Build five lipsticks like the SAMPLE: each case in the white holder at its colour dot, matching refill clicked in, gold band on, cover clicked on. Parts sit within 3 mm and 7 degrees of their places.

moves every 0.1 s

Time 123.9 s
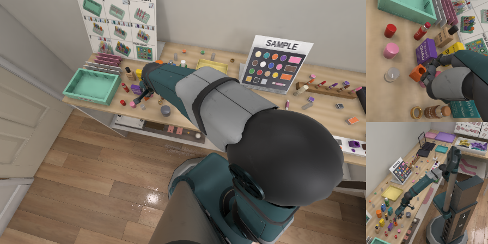C569 R461633333508599489442514580000t533578595i529610621m505540564e523536255 E552569

hold
hold
hold
hold
R500500499
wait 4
R500502500
R501504500
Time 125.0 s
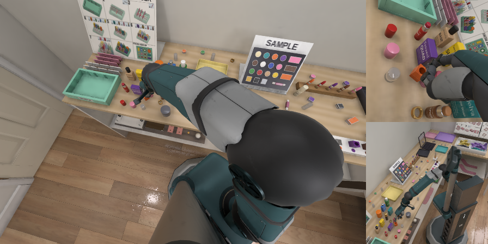C569 R461633333508599489441514580000t533578595i529610621m505540564e523536255 E552569

R501505501
R500506501
R500506500
R500507500
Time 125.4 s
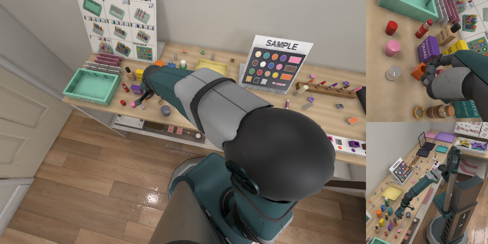C569 R461636333508599489442514580000t533578595i529610621m505540564e523537255 E552569

R500506500
R500506500
R500505500
R501505500
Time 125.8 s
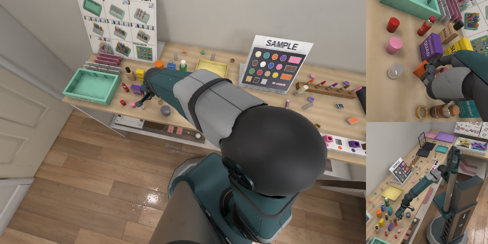C569 R461638333508599489442514580000t533578595i529610621m505540564e522537256 E552569

R501505500
R500504500
R500504499
R500503499
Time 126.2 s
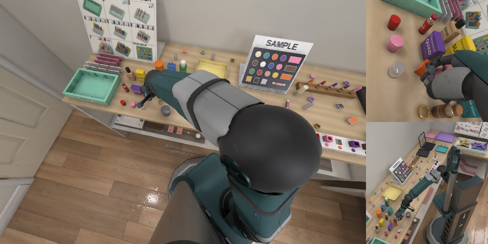C569 R461640333508599489442514580000t533578595i529610621m505540564e522538257 E552569

R500503500
R500502500
hold
hold
hold
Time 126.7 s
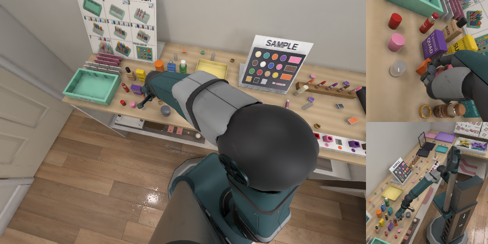C569 R461641333508599489442514580000t533578595i529610621m505540564e521538257 E552569

R501500499
R501500498
R502500497
R502500497
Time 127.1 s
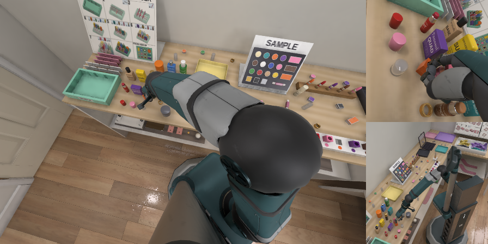C569 R462641332508599489441514580000t533578595i529610621m505540564e522538257 E552569

R502500497
R502499496
R502499495
R503499495
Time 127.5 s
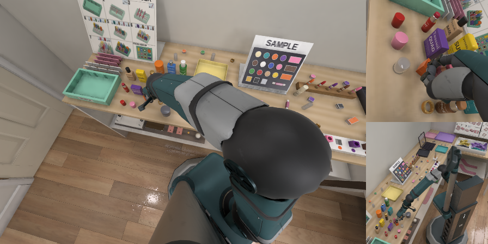C569 R463641330508599489441513580000t533578595i529610621m505540564e522537256 E552569

R503500495
R503500495
R503499495
R503499495
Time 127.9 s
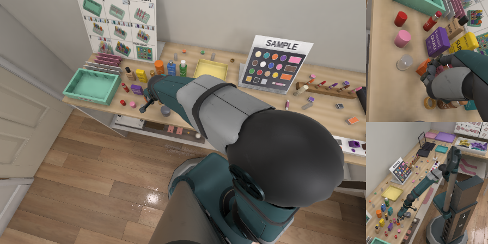C569 R464641328508599489441514580000t533578595i529610621m505540564e523536254 E552569

R503499495
R503499495
R504500495
R504501494
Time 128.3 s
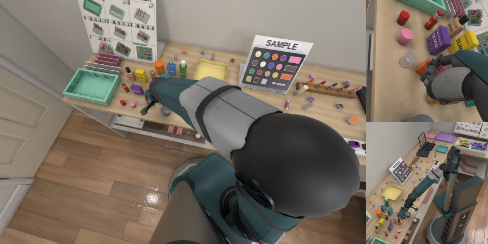C569 R466641326508599489441514580000t533578595i529610621m505540564e524535253 E552569

R504500495
R503499495
R503500495
R503500495
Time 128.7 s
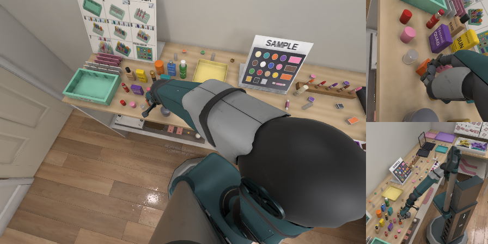C569 R467641324508599489441514580000t533578595i529610621m505540564e526534251 E552569

R503500495500499500500
R503500495
R502500495
R501499496
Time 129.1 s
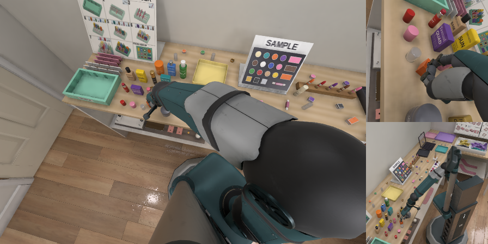C569 R468641322508599489441513579000t533578595i529610621m505540564e526533250 E552569

R501500497
R502500498
hold
R500500499
hold
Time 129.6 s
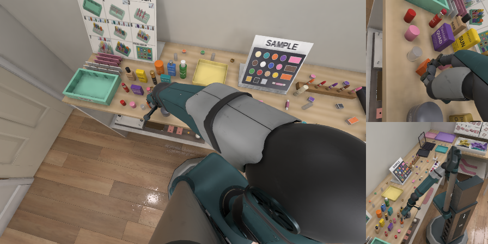C569 R468641321508599489441513579000t533578595i529610621m505540564e527533249 E552569

hold
R501498500
R501496500
R501492500
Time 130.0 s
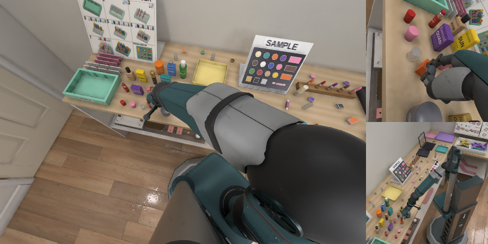C569 R468640321508599489441514579000t533578595i529610621m505540564e527533249 E552569

R500489500
R500486500
R499484501
R495482505501499501500
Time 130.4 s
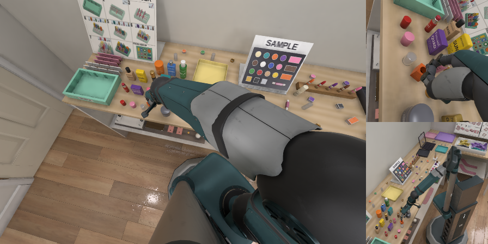C569 R468634322508599489441513579000t533578595i529610621m505540564e529531247 E552569

R489483510503499502500
R484489513504499503500
R482494514504499503500
R483496513504499503500
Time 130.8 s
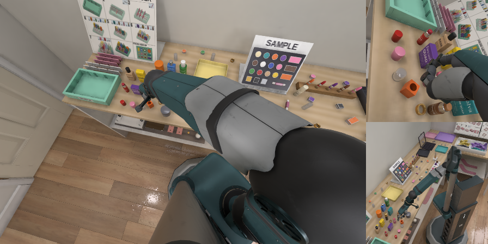C569 R461629327504600495439507579000t533578595i529610621m505540564e527532248 E552569

R485497511504499503500
R487498509504499503500
R489499507503499502500
R493499505
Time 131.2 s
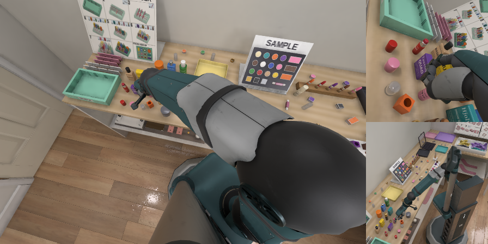C569 R456629331501600499438501578000t533578595i529610621m505540564e525534250 E552569

R496499504501500501500
R498499502501500501500
R499500501
hold
hold
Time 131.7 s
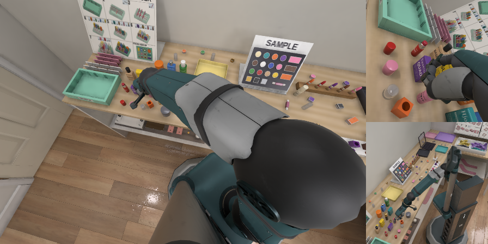C569 R455629332500600500438500578000t533578595i529610621m505540564e524534251 E552569

hold
Rt500493508i499500501m500499505
Rt497472524i496498502m500500523
Rt491444531i494497503m499526553
Rt486422521i494496502m499559555
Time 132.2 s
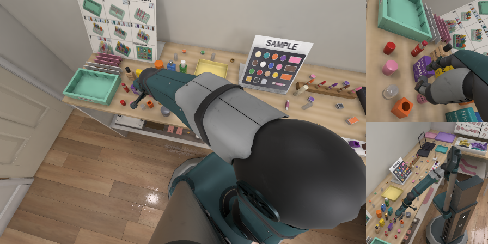C569 R455629332500600500438500578007t530553617i525609623m505541590e524534251 E552569

Rt487441508
Rt490462497m500538510
Rt495483496m500520500
Rm500511499
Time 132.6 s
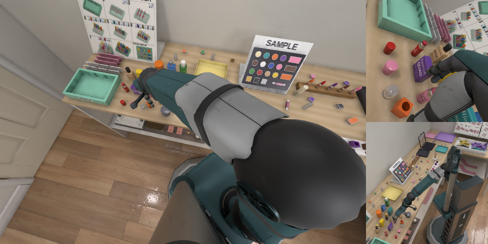C569 R455629332500600500438500578095t516492624i522603625m504600626e524534251 E552569

hold
Rt499507501i500496500m500495499
R500501499t499511501i500489500m500488499
R501503499t500515501m500488500
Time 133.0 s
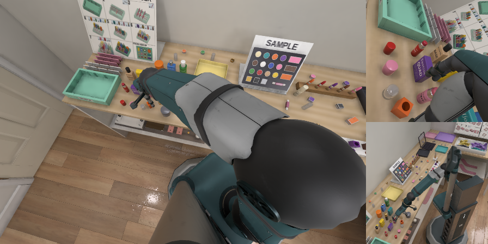C569 R455629332500600500438500578089t515495624i521598627m504600625e524534251 E552569

R501506499t500512500i500493499m500488500
R501508500t500511500i500492499m500487500
R500510500t500512500i500488500m500488500
R500511500t500512500i500489500m500488500
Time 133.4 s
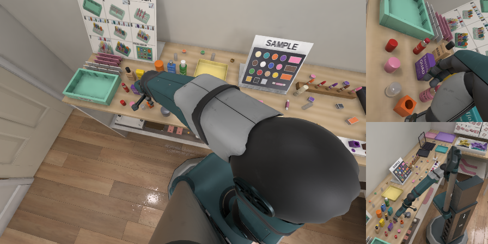C569 R455632332500600500438500578060t515510625i521585625m504584625e523535252 E552569

R501512500t500505500i500493500m500494500
R502514500t500503500i500498500m500499500
R502514500t500502500i500496500m500496500
R501513499t500503500i500495500
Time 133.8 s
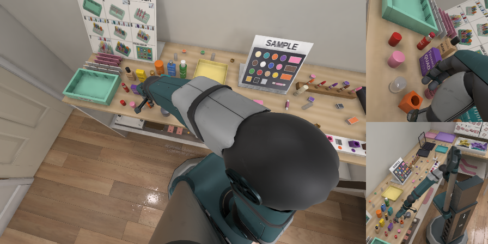C569 R456637332501600500438500578047t515516625i521578625m504578625e522536254 E552569

R500511500i500497500m500499500
R500510500t501509498i500494499m500497499
R500508500t500503500i500497500m500499500
R500506500t500507499i500494499m500496500
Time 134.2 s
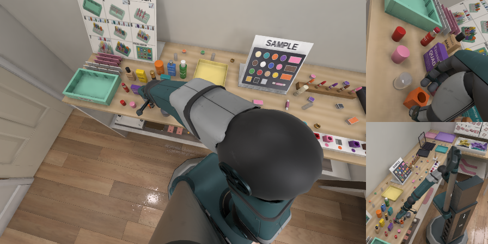C569 R456642332501600500438500578035t516523624i521572625m504574625e521537256 E552569

R500503500t499497501i500502501m500500501
R501502500i500503500
hold
Rt500498500
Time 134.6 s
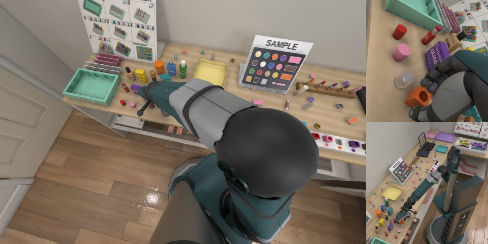C569 R456643332501600500438500578039t515520625i521574625m504574626e521538256 E552569

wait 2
Rt500506500i500496500m500494500
hold
Ri500496500m500494500
Rt500505500i500496500m500494500
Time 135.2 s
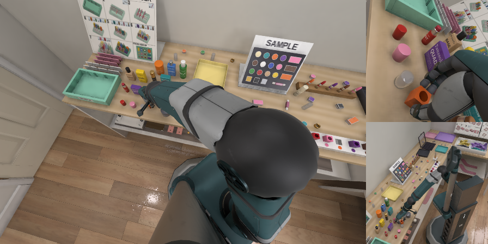C569 R456643332501600500438500578029t515525625i521570625m504568626e521538256 E552569

Rt500505500i500496500m500494500
Rt500505500i500496501m500494500
Rt500500499i500496500m500499499
Rt500499500i500495500
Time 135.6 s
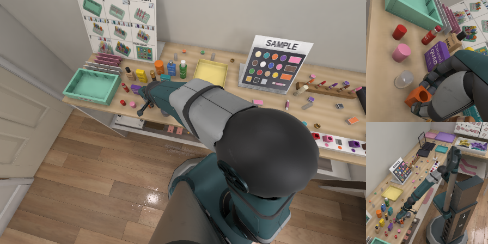C569 R456643332501600500438500578023t515527625i521566626m504564626e521538256 E552569

Ri500493500
Rt500506499i500498499m500497499
Rt501514497i500496498m500495499
Rt502519495i499493497m500494499
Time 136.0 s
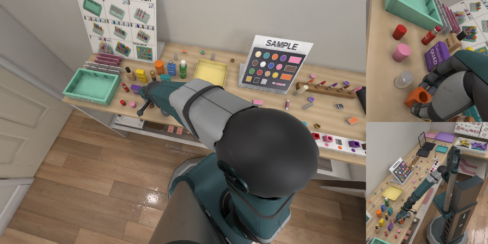C569 R456643332501600500438500578021t515527625i521564625m504563625e520538256 E552569

Ri499491497m500494498
Ri499490497
R500496499m500493497
R500491499
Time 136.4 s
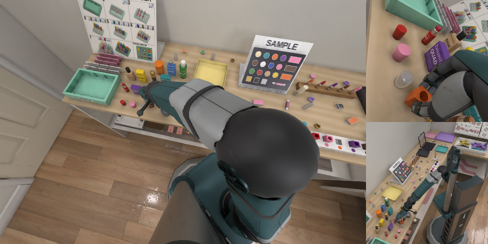C569 R456642332501600500438500578020t515529624i521564625m504563625e521537256 E552569

R500485500
R500480501
R501474501500500500500
R503470499
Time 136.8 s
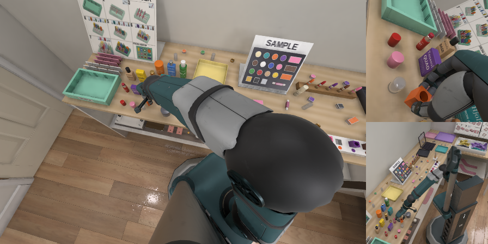C569 R456634332500600500438500578020t515529624i521564625m504563625e523535253 E552569

R509470491
R516473482
R522482475
R525492471500501500500
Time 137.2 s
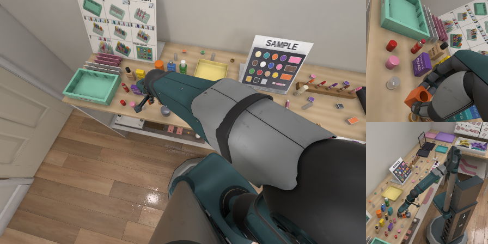C569 R462624326500600501438500578020t515529624i521564625m504563625e530530244 E552569

R527498469
R528499468
R528500468
R527501469
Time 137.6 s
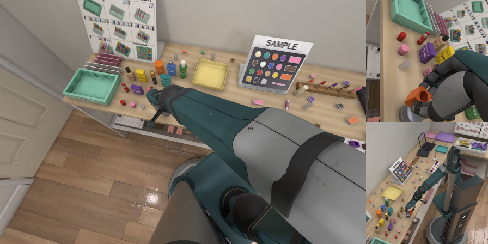C569 R473623313500600501439499579020t515529624i521564625m504563625e540526231 E552569

R524500471
R521499475499501500500
R517500480
R514501484t500516495
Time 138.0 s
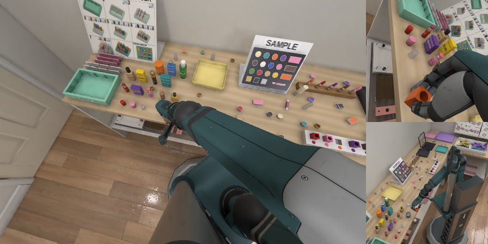C569 R482623302500600501439499580020t515529624i521564625m504563625e548525221 E552569

R510501489
R507500493
R503499497
hold
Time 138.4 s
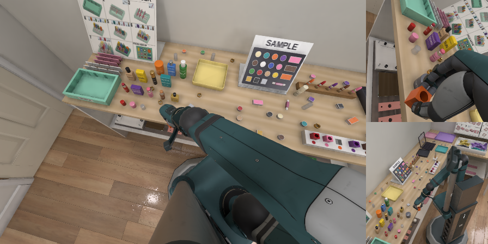C569 R485623298500600501439500580020t515529624i521564625m504563625e551525217 E552569

R500500500
hold
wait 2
B500500498
B500500491
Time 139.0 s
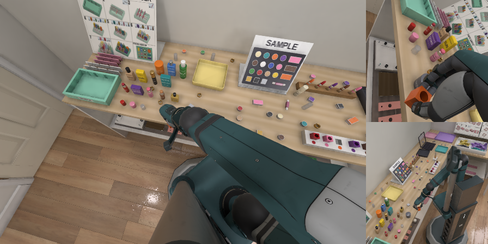C569 R485623298500600500439500580020t515529624i521564625m504563625e551525217 E552569

R500500500500500500500 B500500480
R501500500 B500500468
B500500457
R501499500 B500500448
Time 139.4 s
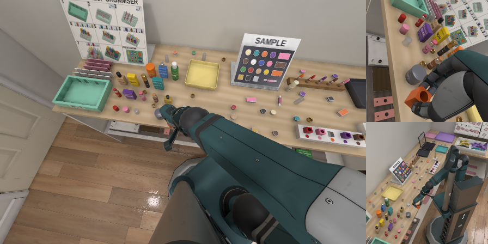C569 R485624298500600500439500580020t515529624i521564625m504563625e551525217 E552569

B500500440
B500500433
B500500427
R501500500 B500500422
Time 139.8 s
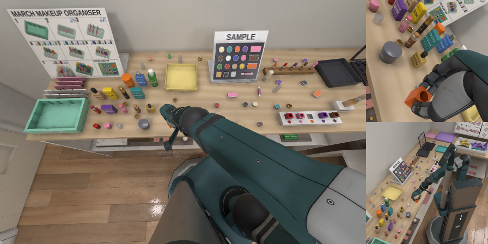C569 R486623298500600500440500580020t515529624i521564625m504563625e551525217 E552569

B500500418
B500500417
B500500418
B500500419
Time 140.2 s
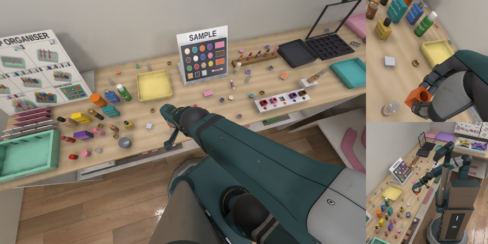C569 R486623298500600501440500580020t515529624i521564625m504563625e551525216 E552569

B500500422
B500500427
R500500500i500491498m501492497 B500500433
B500500440
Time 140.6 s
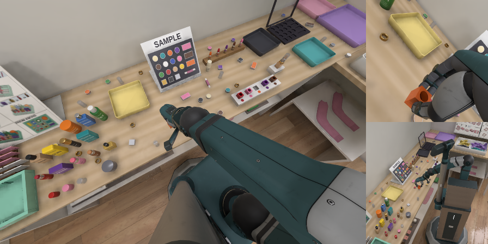C569 R486623298500600500440500580020t515529624i521564625m504563625e551525217 E552569

B500500449
B500500458
R500500500 B500500469
B500500479
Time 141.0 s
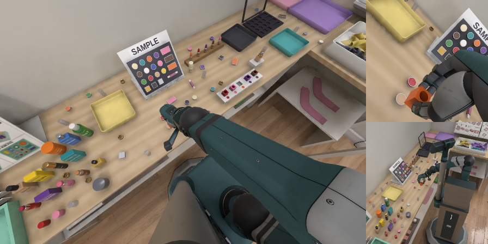C569 R486623298500600500440500580020t515529624i521563626m505563625e551525217 E552569

B500500490
R499500499 B503500497
B511500501
B521500501
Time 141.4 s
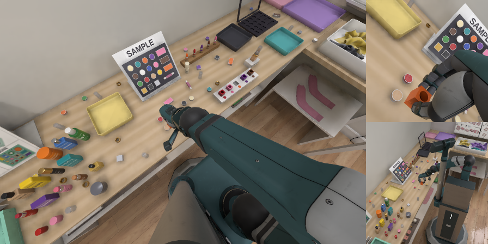C569 R485624298500600501439500580020t515529624i521563626m505563625e551525217 E552569

B530500500
R501499501 B538500500
B547500500
B554500500
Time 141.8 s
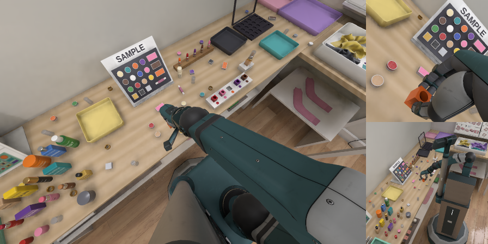C569 R486623298500600501439500580020t515529624i521563626m505563625e551525217 E552569

B560500500
B565500500
B568500500
B571500500
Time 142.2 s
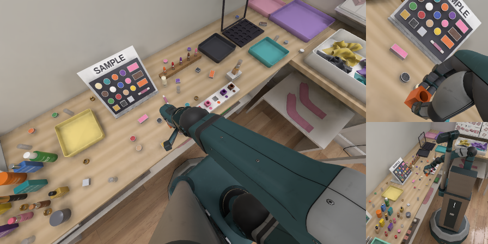C569 R485623298500600500439500580020t515529624i521563626m505563625e551525217 E552569

B572500500
B573500500
B571500499
B568500499
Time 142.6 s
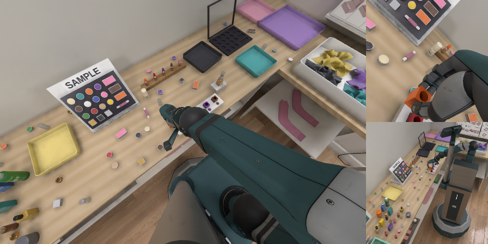C569 R485623298500600500439500580020t515529624i521563626m505563625e551525217 E552569

B563500500
B558500500
B553500500
B546500500
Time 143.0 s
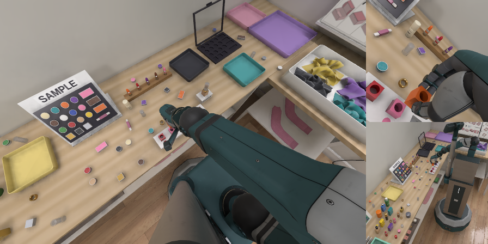C569 R485623298500600500439500580020t515529624i521563626m505563625e553525219 E552569

B537500500
R499500499 B528500500
B519500500
B509500500
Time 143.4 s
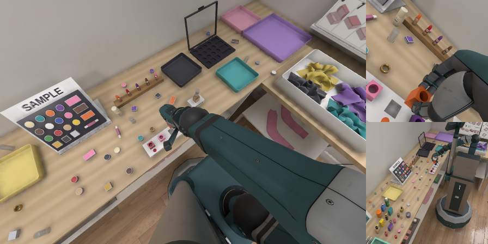C569 R485623298500600500439500580020t515529624i521563626m505563625e551525217 E552569

hold
hold
hold
hold
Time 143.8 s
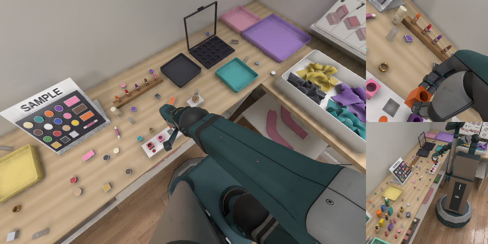C569 R485623298500600500439500580020t515529624i521563626m505563625e551525217 E552569

hold
R499503498t502516496m500491496
R499506497500499500500
R499509495501498500500
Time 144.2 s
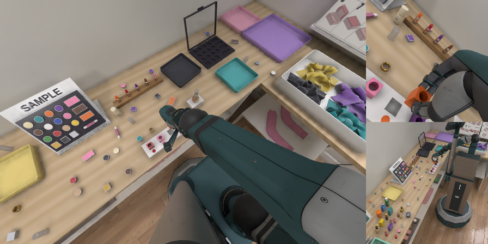C569 R485625297500600501439500579020t516528625i521563626m505562625e551525217 E552569

R498510495501498500500
R497511494501498500500
R497513493500498500500
R499513494
